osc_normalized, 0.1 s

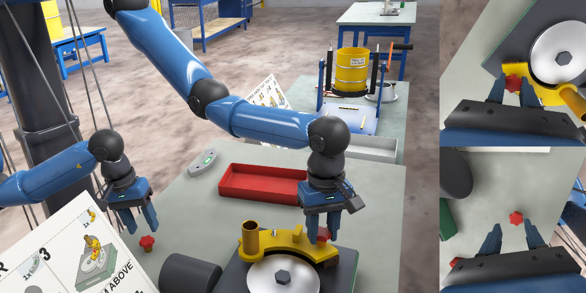R 328 -13 77, 16 13 -98, -83 -52 -20, 48. L 700 171 123, 0 0 -100, -62 -78 0, 32. Base. Camera 990 -402 657, -62 63 -46, 74 67 -7

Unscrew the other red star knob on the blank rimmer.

[0.000, 0.000, 0.000, 0.000, 0.000, 0.000, -0.02, -0.002, -0.002, 0.001, 0.005, -0.001, 0.180, 0.02, 0.000, 0.000, 0.000]
